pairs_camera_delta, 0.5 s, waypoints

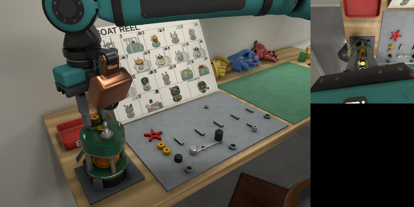R -132 27 511, 2 87 49, 71 -36 61, 26. Camera 409, -2 -87 -49

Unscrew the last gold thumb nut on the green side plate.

position x=+0 y=-1 z=+0 rotation rx=+1.2 ry=+61.4 rz=+35.0
